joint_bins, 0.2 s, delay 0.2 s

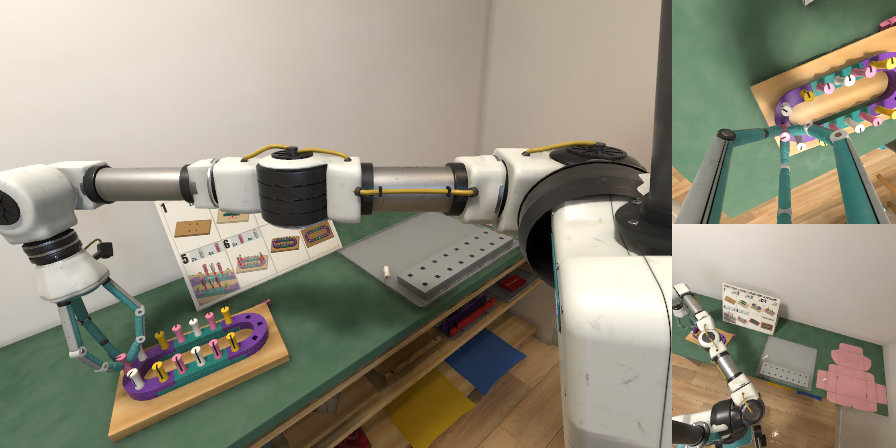R joints 107 -20 -85 9 -89 100 26, 697 169 879, -8 2 -100, -99 -6 8, 7, tips 0 -9 199, 9 6 199, -9 6 199. Torso joints 206. Base. Camera 159 288 1271, 48 -76 -44, -87 -49 -11

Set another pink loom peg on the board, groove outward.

127 128 128 129 128 128 128 0 128 128 128 128 128 128 128 128 128 128 128 128 128
